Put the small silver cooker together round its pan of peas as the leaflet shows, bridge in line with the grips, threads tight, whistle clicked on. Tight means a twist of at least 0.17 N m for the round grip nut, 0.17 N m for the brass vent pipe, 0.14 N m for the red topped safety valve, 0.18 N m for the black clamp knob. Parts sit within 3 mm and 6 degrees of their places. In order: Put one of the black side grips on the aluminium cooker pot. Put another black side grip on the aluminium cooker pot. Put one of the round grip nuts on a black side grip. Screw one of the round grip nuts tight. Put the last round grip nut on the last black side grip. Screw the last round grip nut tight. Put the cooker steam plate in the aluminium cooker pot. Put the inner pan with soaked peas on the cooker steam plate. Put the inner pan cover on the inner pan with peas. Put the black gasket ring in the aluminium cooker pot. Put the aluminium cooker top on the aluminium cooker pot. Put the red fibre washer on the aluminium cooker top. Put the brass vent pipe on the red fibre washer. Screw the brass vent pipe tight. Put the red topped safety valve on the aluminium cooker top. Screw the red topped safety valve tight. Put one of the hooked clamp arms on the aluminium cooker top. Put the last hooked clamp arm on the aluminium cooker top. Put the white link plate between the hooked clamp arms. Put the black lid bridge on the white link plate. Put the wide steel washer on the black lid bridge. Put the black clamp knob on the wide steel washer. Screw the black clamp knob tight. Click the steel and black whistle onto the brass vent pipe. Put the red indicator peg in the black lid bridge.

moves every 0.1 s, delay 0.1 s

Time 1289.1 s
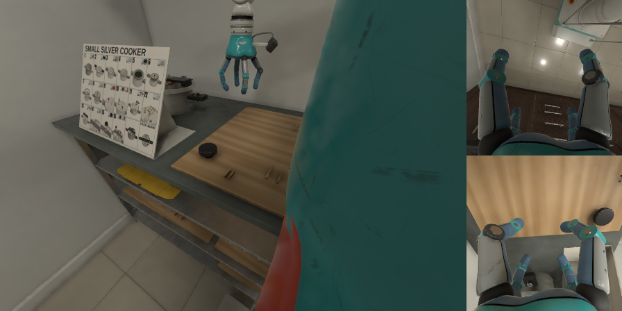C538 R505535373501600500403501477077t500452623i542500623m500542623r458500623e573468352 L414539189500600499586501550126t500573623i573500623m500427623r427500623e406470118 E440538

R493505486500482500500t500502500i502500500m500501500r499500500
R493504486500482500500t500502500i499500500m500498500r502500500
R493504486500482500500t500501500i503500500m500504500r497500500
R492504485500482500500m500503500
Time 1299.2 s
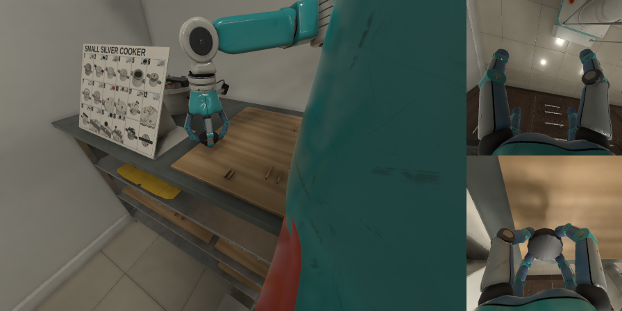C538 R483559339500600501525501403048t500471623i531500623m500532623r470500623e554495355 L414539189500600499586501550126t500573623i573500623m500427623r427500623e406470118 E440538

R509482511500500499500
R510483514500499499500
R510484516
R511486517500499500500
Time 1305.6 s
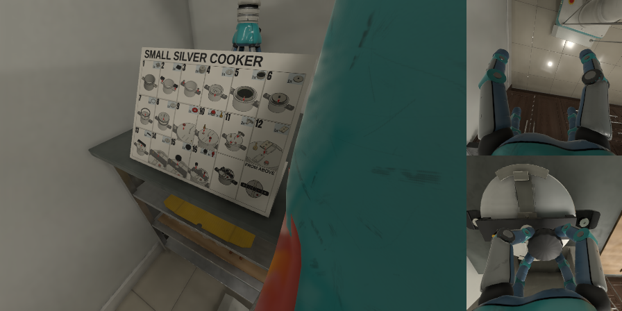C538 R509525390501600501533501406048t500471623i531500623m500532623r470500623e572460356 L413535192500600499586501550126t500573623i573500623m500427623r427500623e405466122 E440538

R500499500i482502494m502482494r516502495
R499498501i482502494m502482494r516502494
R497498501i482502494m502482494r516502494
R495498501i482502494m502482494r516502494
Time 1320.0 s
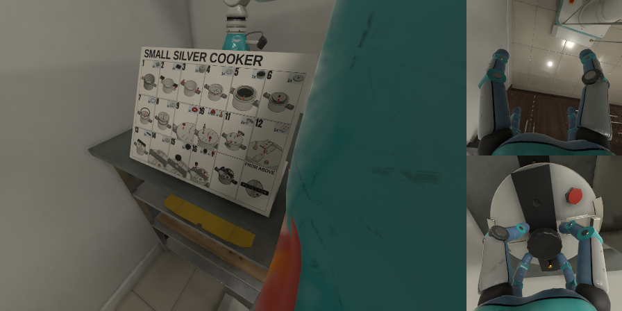C538 R501530394501600500404501473065t500461623i538500623m500539623r461500623e564471359 L413535192500600499586501550126t500573623i573500623m500427623r427500623e405466122 E440538

R501498499500448500500e500497500
R501498499500447500500
R501498500500447500500
R500499500500448500500
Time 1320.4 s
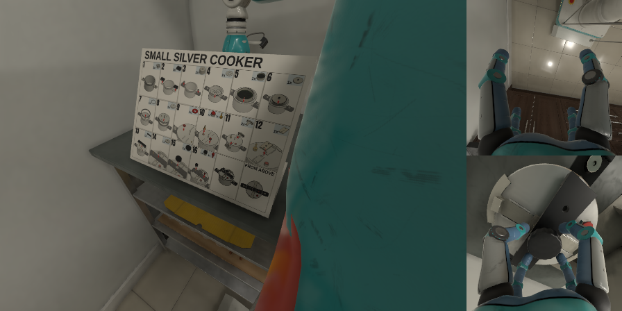C538 R501531394501600500451501413065t500461623i538500623m500539623r461500623e564471359 L413536192499600499587501550126t500573623i573500623m500427623r427500623e405466122 E440538

R500499500500448500500
R501499499500451500500
R501498499500469500500
hold
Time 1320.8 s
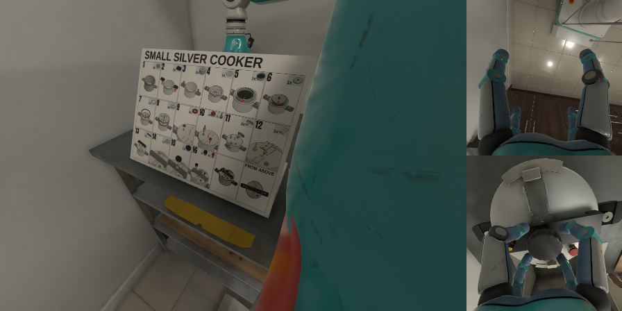C538 R501532394501600501525500403065t500461623i538500623m500539623r461500623e564472359 L413536192500600499586501550126t500573623i573500623m500427623r427500623e405467122 E440538

hold
hold
Rt500505500i495500500m500495500r505500500
hold
Rt500505500i495500500m500494500r505500500
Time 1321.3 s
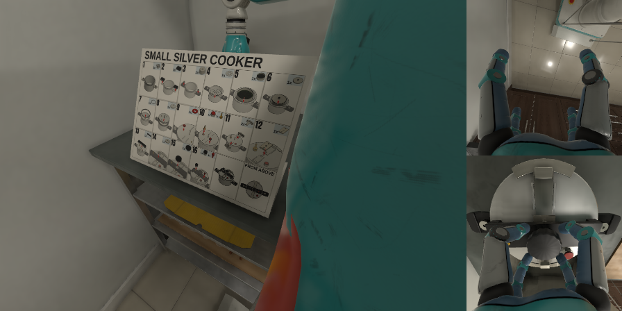C538 R501531394501600501535500406061t500463623i537500623m500537624r463500623e564472359 L413536192500600499586501550126t500573623i573500623m500427623r427500623e405467122 E440538

Rt500505500i494500500m500494500r505500500
Rt500505500i494500500m500494500r505500500
Rt500505500i494500500m500494500r505500500
Rt500501499i498500499m500498499r502500499
Rt500506498i490500497m500490497r509500497
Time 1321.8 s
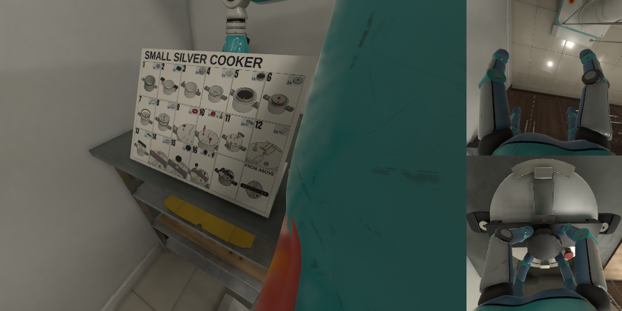C538 R501531394501600501534500406050t500469623i531500623m500532624r468500623e564472359 L413536192500600499586501550126t500573623i573500623m500427623r427500623e405466122 E440538

Rt500511496i483500493m500483493r517500494
Rt500515495i478500491m500478491r521500492
Ri479500492m500479492
hold
Rr520500493
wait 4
R501499500
hold
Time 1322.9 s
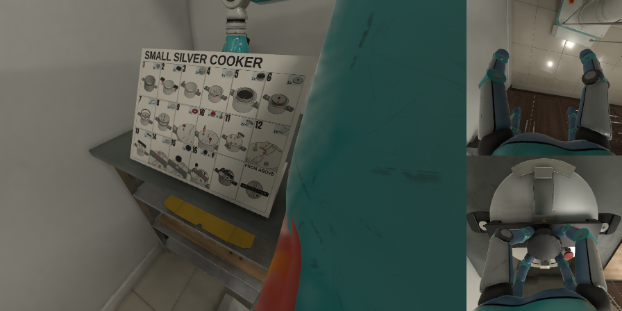C538 R501532394501600501535500406048t500470623i530500623m500531623r469500623e564472359 L413536192500600499586501550126t500573623i573500623m500427623r427500623e405467122 E440538

hold
R500499500500504500500
R500500500500513500500
R501501500500523500500
R501501500500533500500
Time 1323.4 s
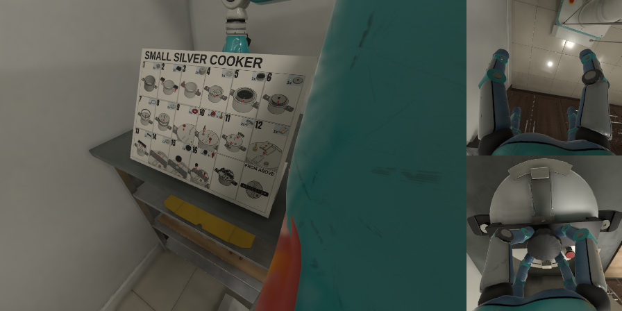C538 R501532394501600501526501404048t500470623i530500623m500531623r470500623e564472359 L413536192500600499586501550126t500573623i573500623m500427623r427500623e405467122 E440538

R500501500500539500500
R500501500500540500500
R501501500500540500500
R500501500500541500500
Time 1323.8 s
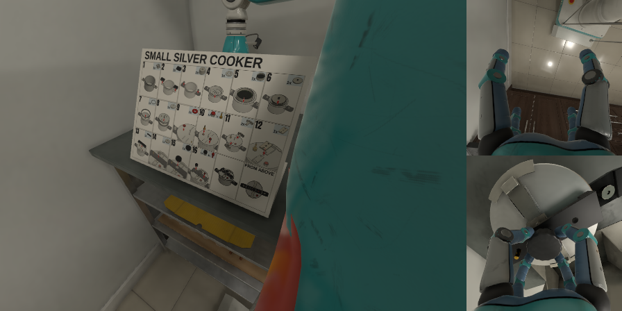C538 R501532394501600501473501404048t500470623i530500623m500531623r470500623e564472359 L413536192500600499586501550126t500573623i573500623m500427623r427500623e405467122 E440538

R500501500500541500500
R500501500500541500500
R500501500500541500500
R500501500500541500500
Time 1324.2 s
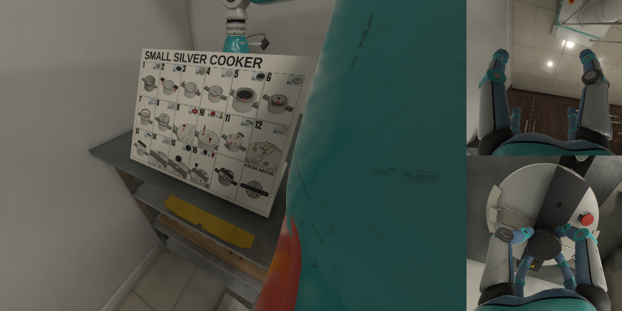C538 R501532394501600500423501436048t500470623i530500623m500531623r470500623e564473359 L413536192500600499586501550126t500573623i573500623m500427623r427500623e405467122 E440538

R500501500500541500500
R500501500500540500500
R500502500500540500500
R500501500500541500500
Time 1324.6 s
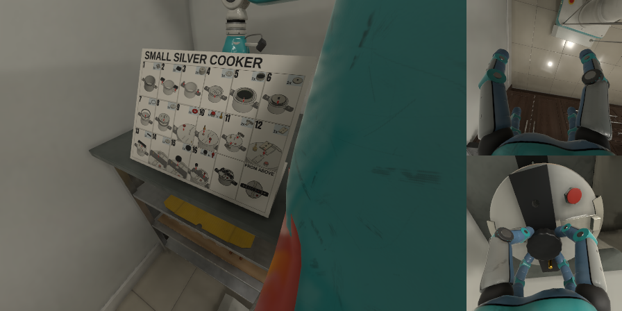C538 R501532394501600500400501492048t500470623i530500623m500530623r470500623e564473359 L413536192500600499586501550126t500573623i573500623m500427623r427500623e405467122 E440538

R500501500500541500500
R500501500500541500500
R500501500500541501500
R500502500500541501500
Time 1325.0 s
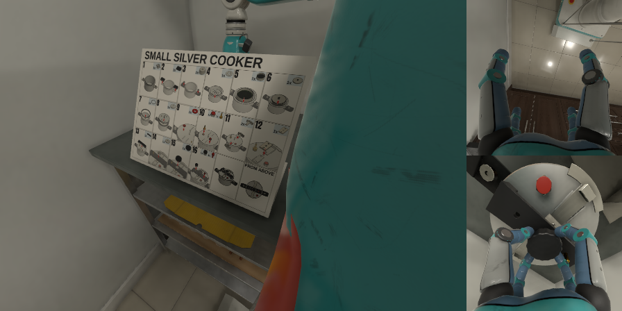C538 R501532395501600499413501550048t500470623i530500623m500530623r470500623e564474359 L413536192500600499586501550126t500573623i573500623m500427623r427500623e405467122 E440538

R500501500500541500500
R500501500499541500500
R500501500500540500500
R500501500500540500500
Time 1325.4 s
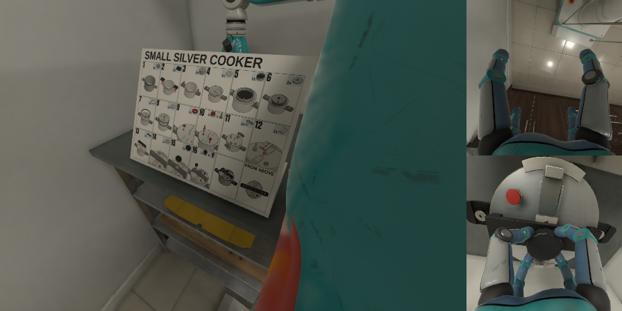C538 R501532395500600499458501591048t500470623i530500623m500530623r470500623e564474359 L413536192500600499586501550126t500573623i573500623m500427623r427500623e405467122 E440538

R500501500500541500500
R500502500500541500500
R500501500500541500500
R501501500500541500500
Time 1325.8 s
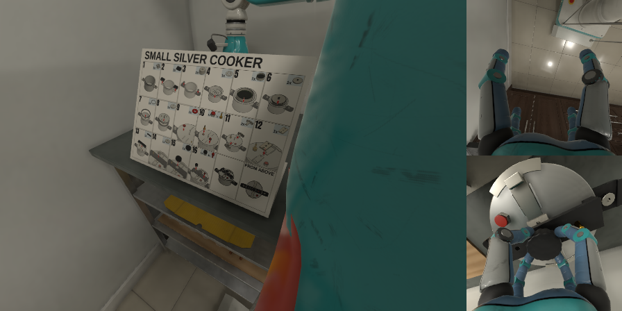C538 R501532395499600499517501599048t500470623i530500623m500530623r469500623e564475359 L413536192500600499586501550126t500573623i573500623m500427623r427500623e405467122 E440538

R501501500500541500500
R501501500500540500500
R501502500500540500500
R501501500500541500500
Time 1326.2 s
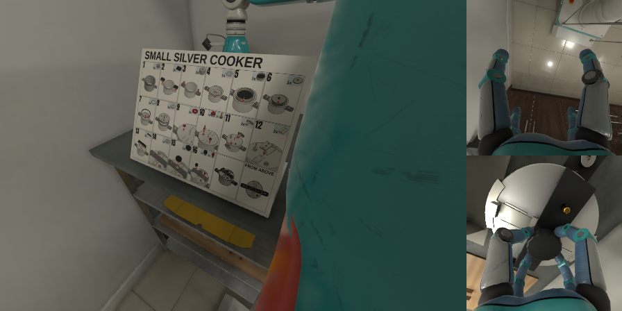C538 R501532395499600500570501572048t500470623i530500623m500530623r470500623e564475359 L413536192500600499586501550126t500573623i573500623m500427623r427500623e405467122 E440538

R501501500500532500500
R500501500500516500500
hold
hold
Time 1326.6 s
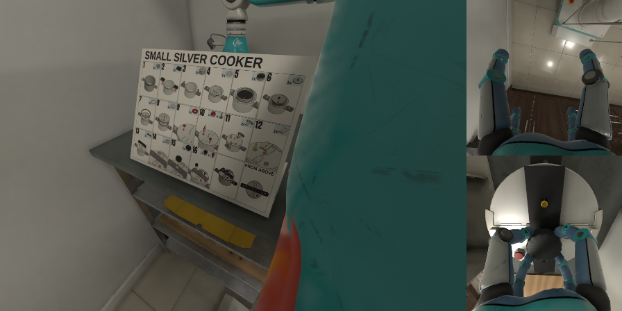C538 R501532395499600501594501535048t500470623i530500623m500530623r469500623e564475359 L413536192500600499586501550126t500573623i573500623m500427623r427500623e405467122 E440538

hold
hold
hold
hold
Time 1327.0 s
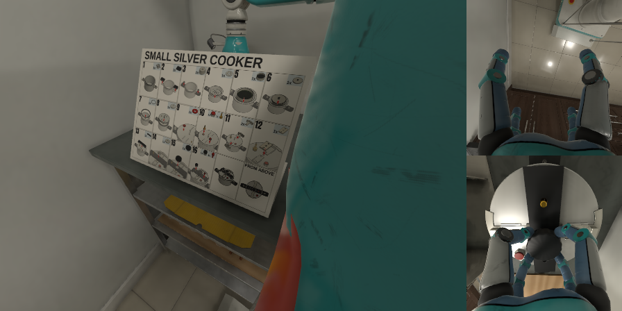C538 R501532395499600501594501535048t500470623i530500623m500530623r469500623e564476359 L413536192500600499586501550126t500573623i573500623m500427623r427500623e405467122 E440538

hold
R500499500t500511496i484500495m500484495r516500495
Rt500504499i494500499m500494499r506500499
Rt500499500i501500500m500501500r499500500
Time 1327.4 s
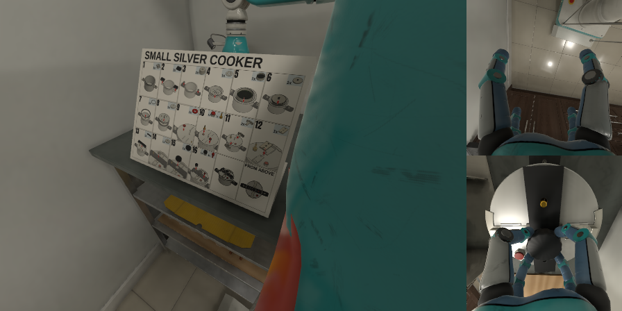C538 R501532395499600500594501535048t500470623i530500623m500530623r469500623e564476359 L413536192500600499586501550126t500573623i573500623m500427623r427500623e405467122 E440538

Rt500498500i502500500m500502500r498500500
Rt500497500i503500500m500503500r497500500
Rt500496500i504500500m500504500r496500500
Rt500494500i506500500m500506500r494500500
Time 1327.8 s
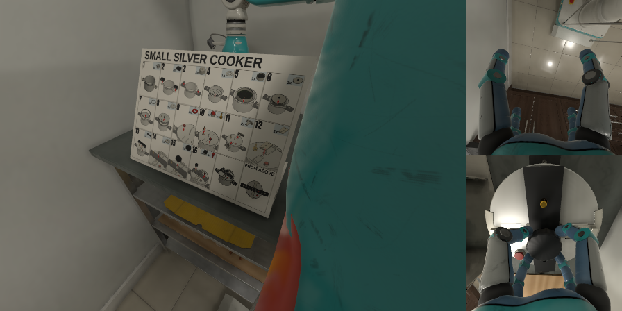C538 R501532395499600500594501535053t500467623i532500623m500533623r467500623e564476359 L413536192500600499586501550126t500573623i573500623m500427623r427500623e405467122 E440538

hold
Rm500503500r497500500
hold
hold
